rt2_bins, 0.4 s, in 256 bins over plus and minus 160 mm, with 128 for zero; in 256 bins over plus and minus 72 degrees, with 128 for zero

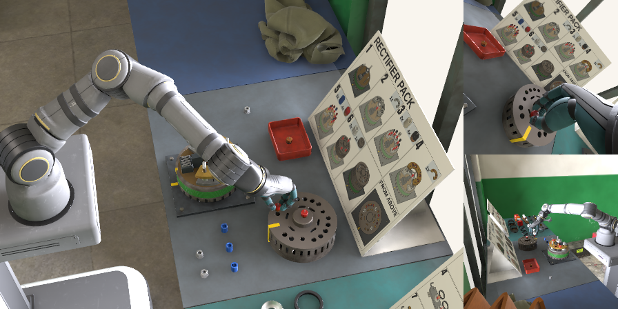R 566 -179 100, 0 0 -100, 100 5 0, 8, tips 13 30 104, 20 51 106, 5 49 105. Base. Camera 315 -1001 1279, 12 64 -76, 98 -21 -2

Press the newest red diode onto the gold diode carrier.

0 116 155 142 128 129 136 255 128 128 128 128 128 128 128 128 128 128 128 128
